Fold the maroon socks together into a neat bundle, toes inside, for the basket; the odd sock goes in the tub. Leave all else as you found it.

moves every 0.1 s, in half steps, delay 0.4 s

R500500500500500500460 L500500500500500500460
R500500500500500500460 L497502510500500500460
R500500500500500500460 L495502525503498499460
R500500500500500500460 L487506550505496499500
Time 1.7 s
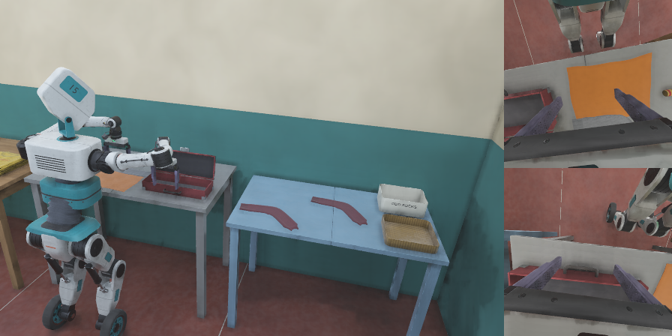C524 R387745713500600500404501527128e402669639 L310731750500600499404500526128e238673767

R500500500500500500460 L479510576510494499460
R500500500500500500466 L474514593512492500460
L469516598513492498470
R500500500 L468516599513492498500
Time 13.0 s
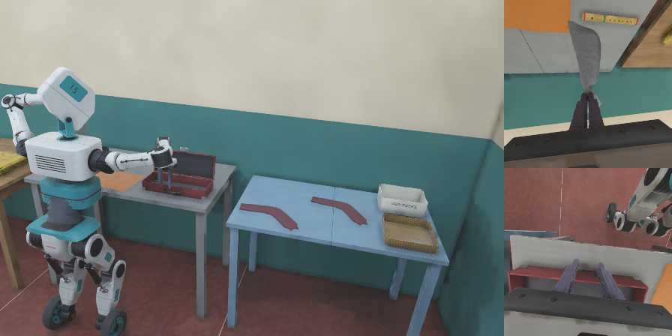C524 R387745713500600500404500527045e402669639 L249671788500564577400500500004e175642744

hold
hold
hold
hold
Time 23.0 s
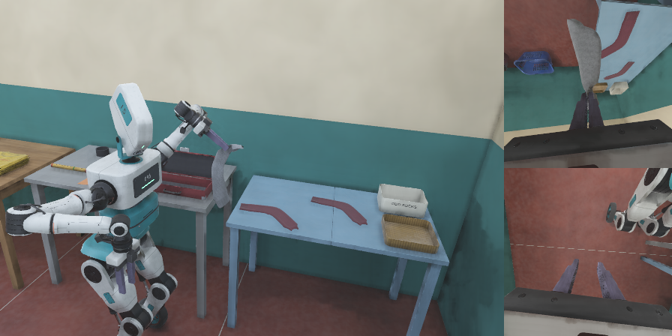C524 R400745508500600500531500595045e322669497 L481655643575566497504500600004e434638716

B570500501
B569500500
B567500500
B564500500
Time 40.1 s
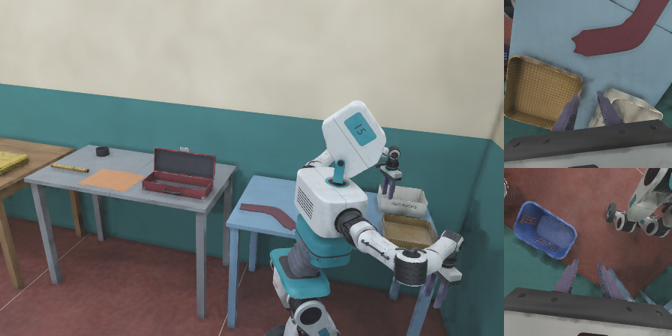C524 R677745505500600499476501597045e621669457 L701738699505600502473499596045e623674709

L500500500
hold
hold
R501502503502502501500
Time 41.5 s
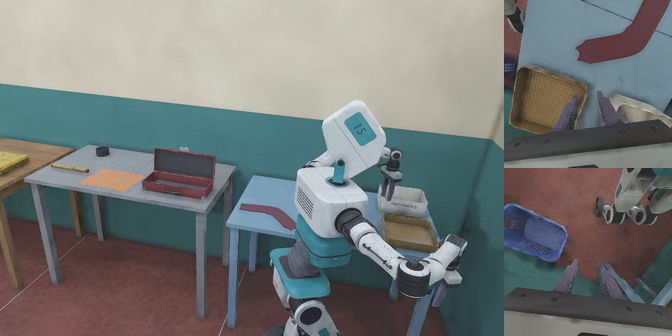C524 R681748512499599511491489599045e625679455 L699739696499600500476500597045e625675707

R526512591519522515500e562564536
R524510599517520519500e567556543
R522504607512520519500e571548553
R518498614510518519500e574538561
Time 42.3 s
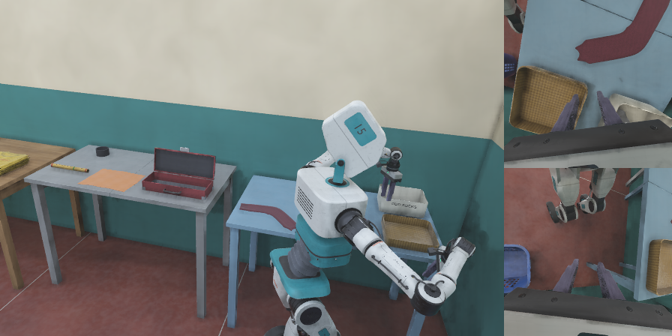C524 R692754547487591538532467589045e648706468 L699738696499600500476500597045e625675707

R488478613488508509500e564484597
R485478607484508507500e557476602
R481478597482510503500e548466601
R478478591479510500500e538456598
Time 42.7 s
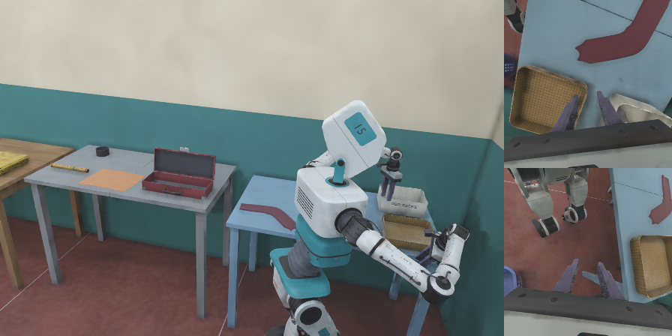C524 R693752574477588541545473585045e666710486 L699738696499600500476500597045e625675707

R478478582480510495500e529454595
R479480573479510493500e519454592
R479484561480510491500e512450588
R481486554482512487500e505452576
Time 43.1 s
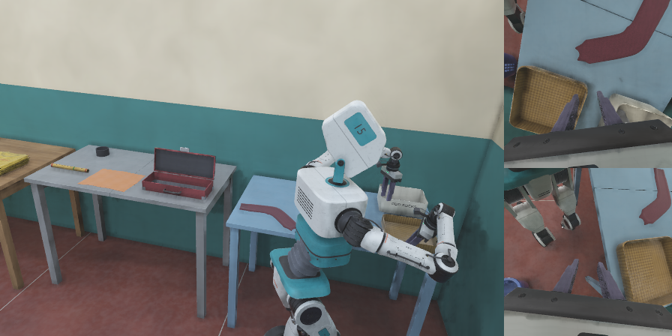C524 R690748598474592531552486584045e679705509 L699738696499600500476500597045e625674707

R483486546483512486500e500454569
R487486539486510485500e495458562
R488490532487508486500e491462555
R490492526489508487500e490468550
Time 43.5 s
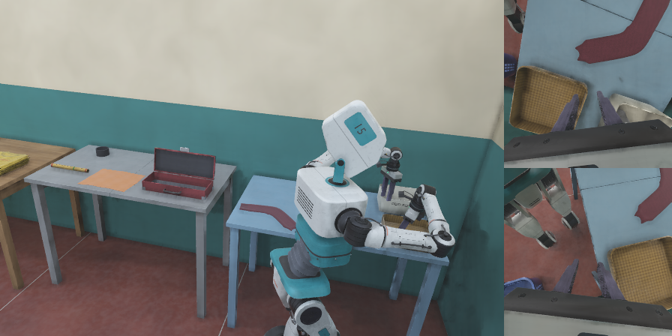C524 R685743614480597516558498581045e684694530 L699739696499600500476500597045e625675707

R494494519491508488500e491478536
R496494514493506492500e491478527
R497496510496504495500
R499496506499502497500
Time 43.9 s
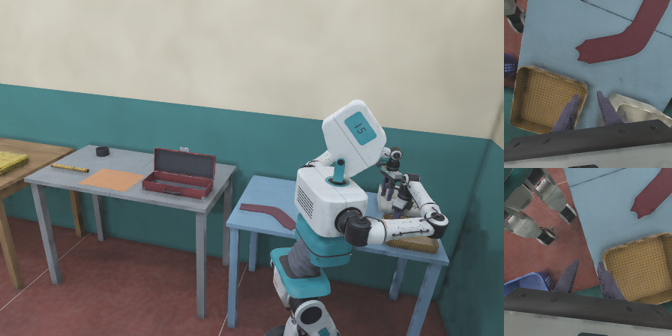C524 R682741623492600505565501576045e683684544 L699738696499600500476500597045e625674707

R499500502
hold
hold
R500500500
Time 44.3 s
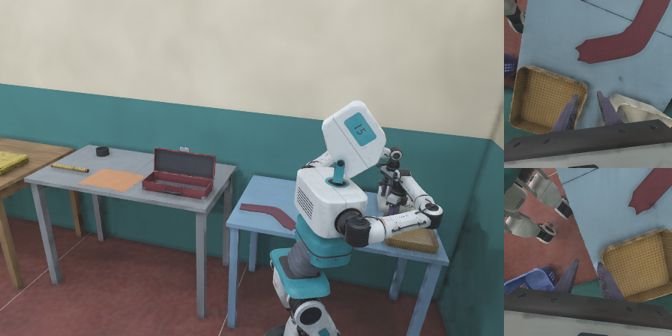C524 R681740626499600500569501573045e681680551 L699739696499600500476500597045e625675707

hold
hold
R503500499
hold
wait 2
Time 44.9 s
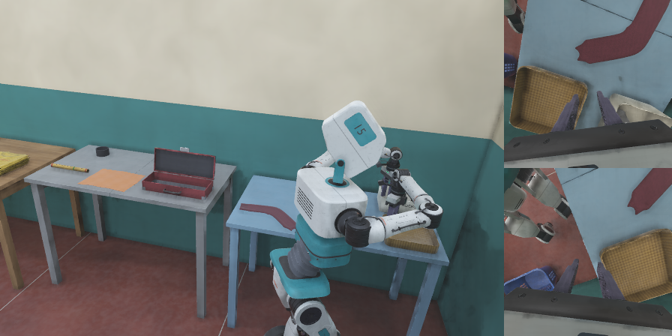C524 R681740626499600500569501573045e681680551 L699738696499600500476500597045e625675707

B501500501
B500500506
B498500514
B497500522
R497498501 B495500529
R499500502 L499500502 B494500537
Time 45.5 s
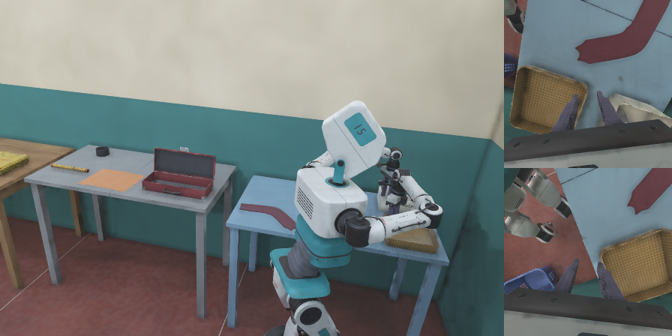C524 R681740626499600500569501573045e681680551 L699738696499600500476500597045e625675708

B493500545
B492500551
B491499557
B491499563
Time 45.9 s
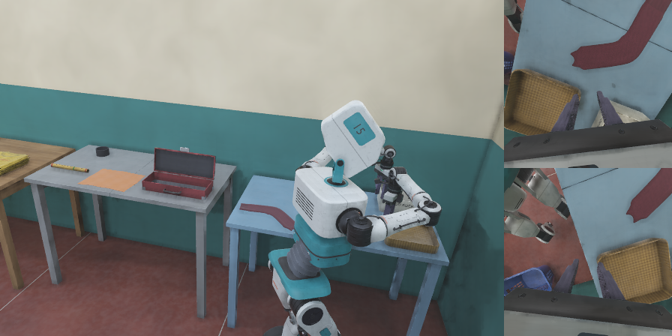C524 R677740632499600500564501577045e681680557 L690739703499600499470500595045e616675710

L497500501 B490499568
R499500502 B489499571
B488499575
B488500578
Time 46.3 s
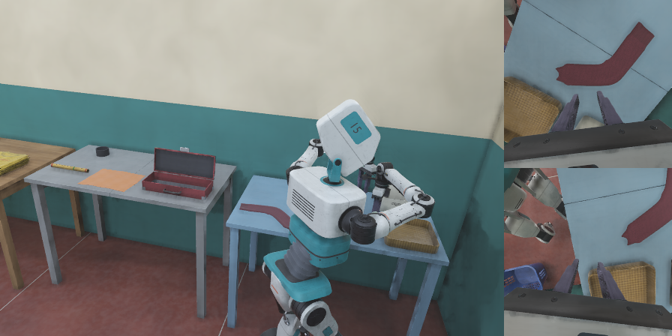C524 R665740646499600500551501586045e681680573 L667739718499600499455500589045e593675713

B488499579
B488499580
B488499580
B488499580
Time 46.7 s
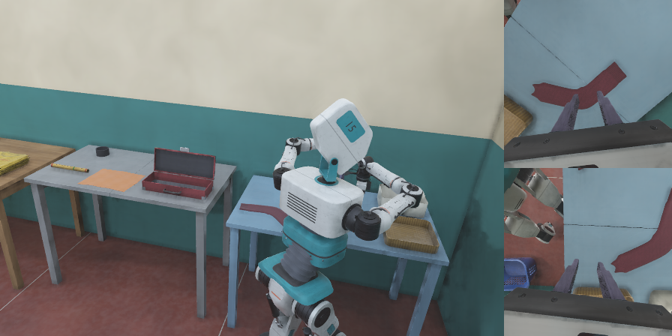C524 R645740662499600499531501595045e677680594 L631739732499600499437500577045e560675711

B488499578
B489499575
B489499572
R500500500 B490500568
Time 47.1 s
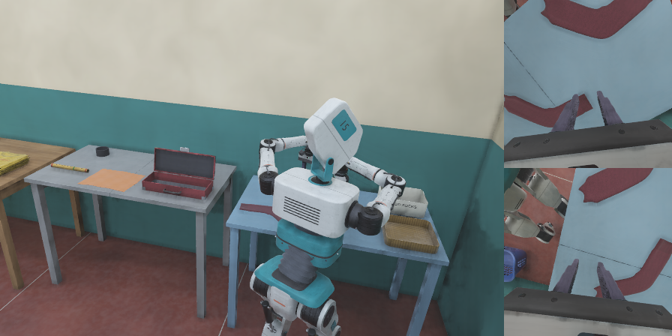C524 R619740674500600499506501600045e667680616 L588738739500600499420500559045e524675700

B490500563
L502500501 B491500557
B492499551
B493499544
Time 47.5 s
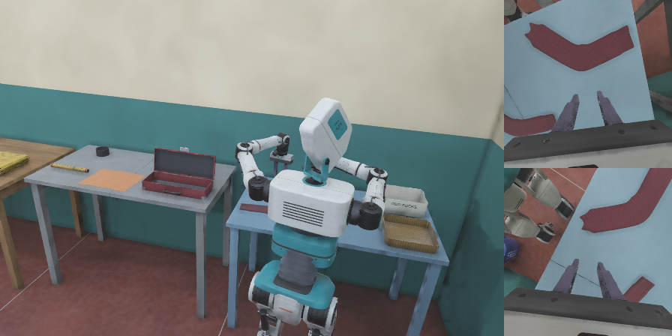C524 R596740678500600499485501599045e653680633 L552739735500600499409500541045e494675682

R502500501 B494500537
B496500530
R502500501 L502500501 B497500522
B498500514
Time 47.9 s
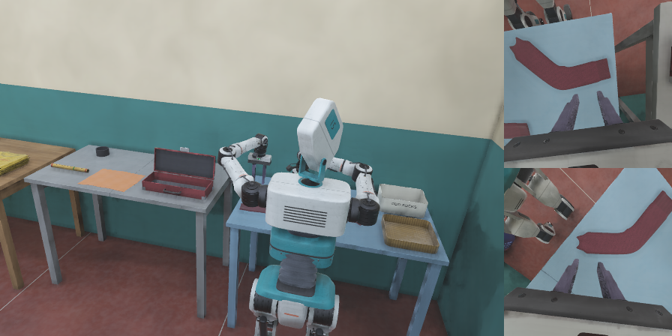C524 R572739678500600499465501594045e639680644 L517738725500600499402501522045e475675664

R503500499 B499500506
hold
L502500501
hold
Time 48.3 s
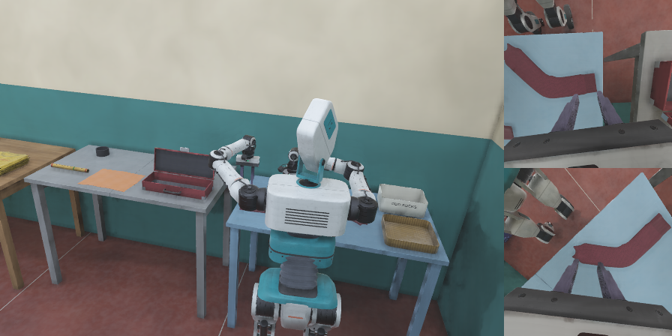C524 R561739676500600499456501590045e632680649 L502739718500600499401500512045e466675653

hold
hold
R500512500 L500512500
R503528499 L502528501
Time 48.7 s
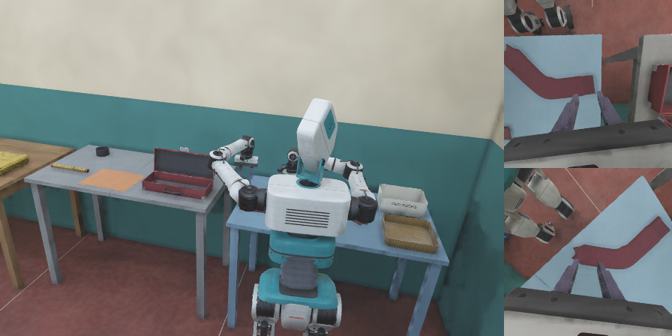C524 R560739676500600499455501590045e631680650 L501738717500600499401500511045e465675652

R504550500 L503550502
R506568501 L506566501
R505576499 L509576501
R505576499 L508580502
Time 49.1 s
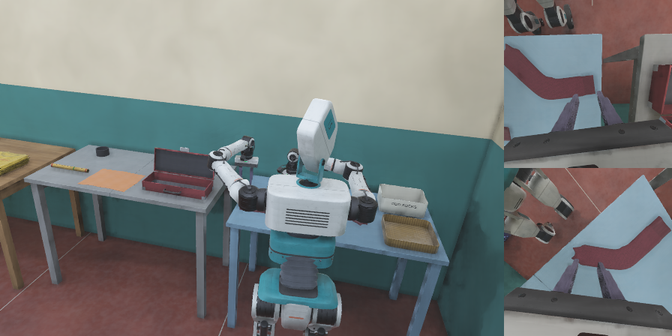C524 R560741676500600499455501590045e631680650 L501740717500600499401500511045e465675652

R506574501 L505578503
R506570501500502500500 L502572504
R504558500 L502558504
R503546499 L502546501
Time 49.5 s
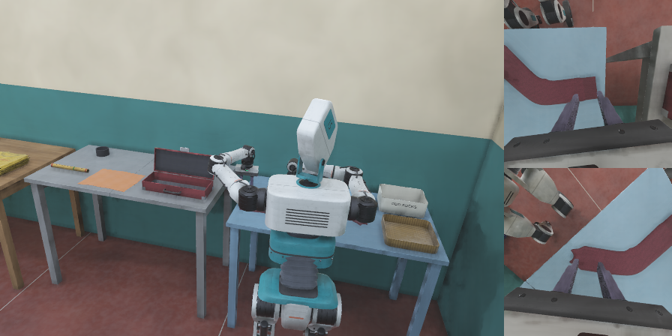C524 R562756676500600499455501589045e633687650 L503755717500600499401500511045e465681653

R501538498 L501538498
R500532500 L499532497
R498522499 L500520500
R498514499 L500512500
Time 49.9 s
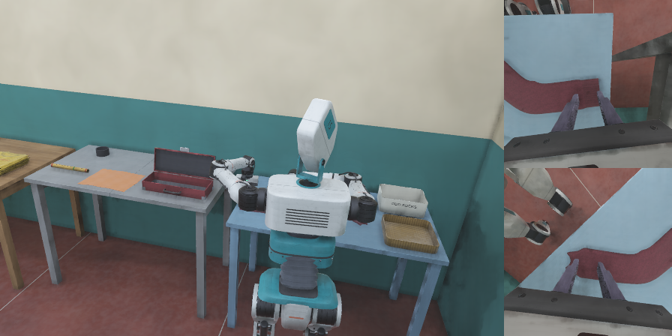C524 R563771676500600499456501590045e633695650 L503770718500600499401500511045e467688654

hold
L498508499
hold
hold
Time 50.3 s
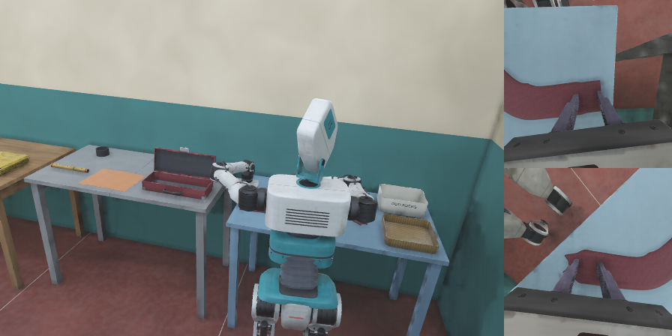C524 R563776676500600499456500590045e633699649 L504775718500600499401500511045e468691654

R497508505500500500490 L503508499498502499490
R495508509500500500490 L509508501498502499490
R494508510498500499490 L513508498500500500490
R496508511498500499490 L514508496500500500490
R496508511500500500490 L513508498498500499490
R496508511500500500490 L514508499498500499490
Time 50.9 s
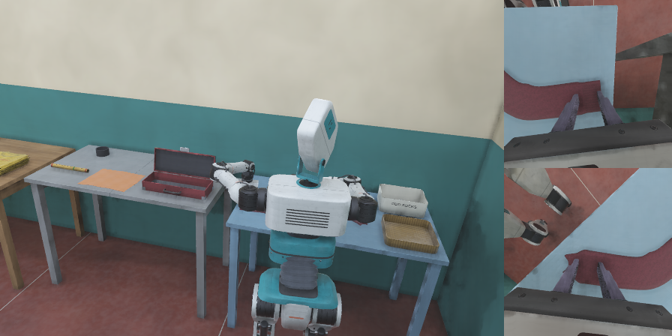C524 R563776676500600500456500590045e633699649 L504775718500600499401500511045e468691655

R496508511500500500490 L515508497498500499490
R496506511500500500490 L513508498498500499490
R498506508500500500491 L508508498498500499490
R500508504500500500492 L505508499500500500490
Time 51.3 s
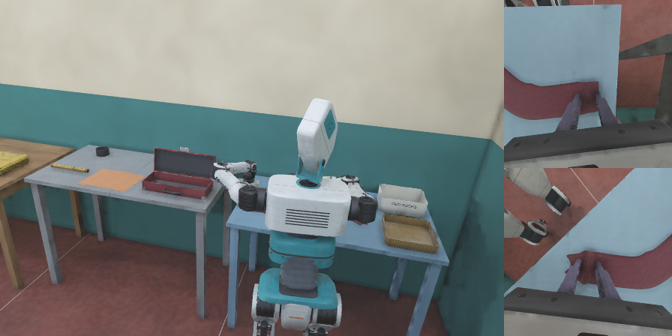C524 R561776678500600500456500590027e630699649 L506775717500600499401500511031e469691655

hold
R502508501500500500495 L501508498498500499492
L501508498498500499493
L501508498498502499493
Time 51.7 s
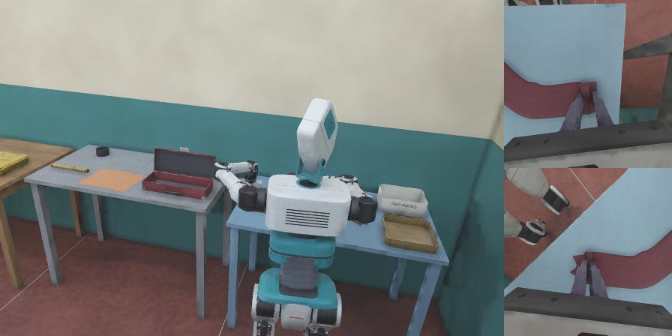C524 R560776680500600500456500590007e629699650 L508775717499600499401500511025e470691656

R502508501498500499500
L498508499500500500495
hold
hold
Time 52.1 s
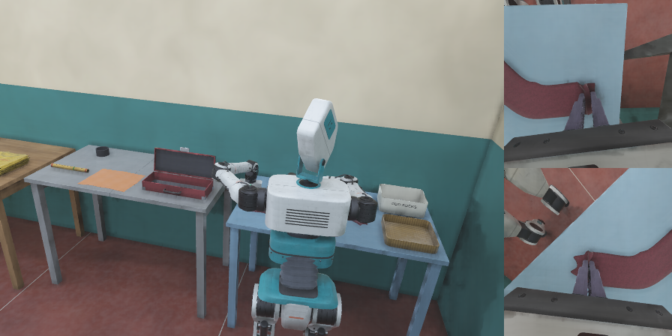C524 R560776680500600500456500590003e629699650 L508775717499600499401500511015e470691656

L498508499498500499500
hold
R502502501 L500502500
R502492501 L499492497
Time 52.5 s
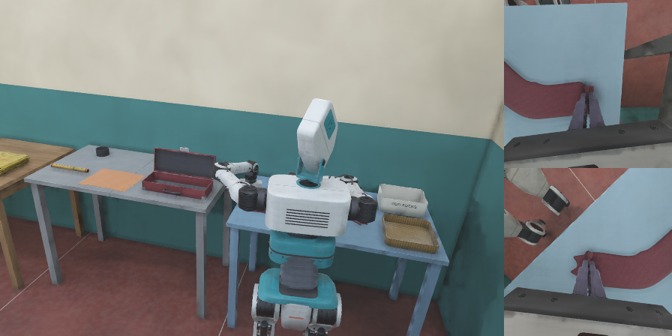C524 R560776680500600499456501590003e629699650 L509775717500600500401500512006e470691656

R502472501 L501472498e497478501
R502450501 L502448501
R514444504500498500500 L512440503502498501500
R531450511 L527448506
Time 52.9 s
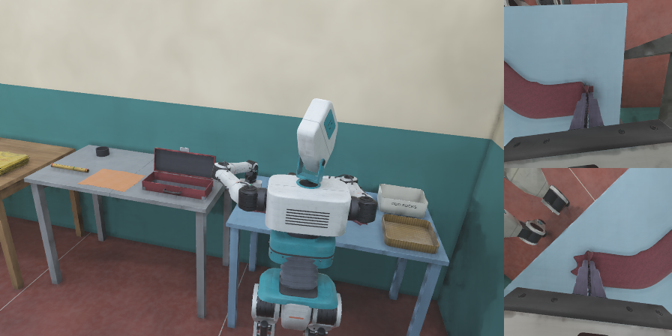C524 R560776680500600499456501590003e629699650 L508775717500600499401500511004e470691656

R552456518500496500500 L547456511504496500500
R572460527500492500500 L565462515510492499500
R583464532498492499500 L576466516512492500500
R589468533498492499500 L581466516512492500500
